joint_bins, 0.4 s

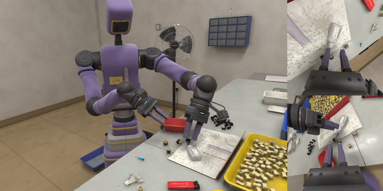R joints 45 -7 -37 96 -151 69 28, 440 142 843, 47 71 -53, 50 -71 -50, 14. L joints 68 39 -39 66 73 -86 -153, 505 219 805, 25 -36 -90, 20 -89 41, 26. Torso joints 230. Camera 1081 12 1139, -95 9 -30, 11 99 -4

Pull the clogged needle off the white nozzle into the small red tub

128 128 128 128 128 128 128 52 151 111 100 113 100 107 115 98 128
